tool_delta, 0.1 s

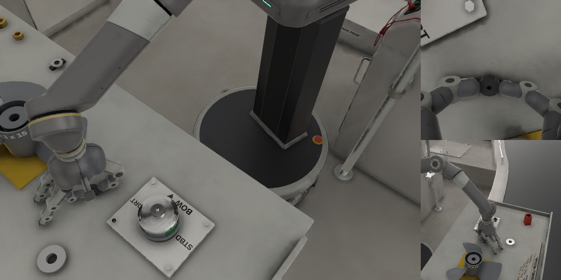R -269 807 422, -1 100 0, -91 0 -42, 25, tips 0 -27 158, 30 116 164, 0 21 159, -30 116 164. Camera 816, 1 82 58, 100 -1 0

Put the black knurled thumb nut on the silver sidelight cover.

R501499478500500496485t500505499i500492505m500493498r500492505
